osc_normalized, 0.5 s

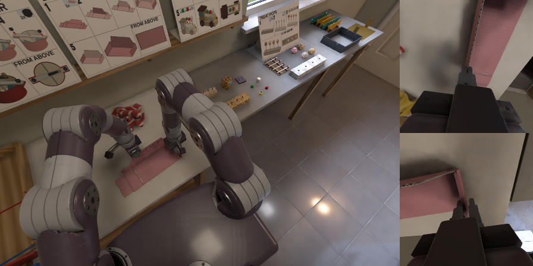R 428 -153 42, 0 0 -100, 15 -99 0, 15. L 477 33 90, 0 0 -100, -99 -15 0, 1. Base. Camera 1 -35 867, 46 -27 -84, -51 -86 0

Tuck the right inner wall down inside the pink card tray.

[0.001, -0.007, -0.080, 0.000, 0.000, 0.000, 0.70, -0.001, 0.002, 0.001, 0.000, 0.000, 0.000, 1.00, 0.000, 0.000, 0.000]
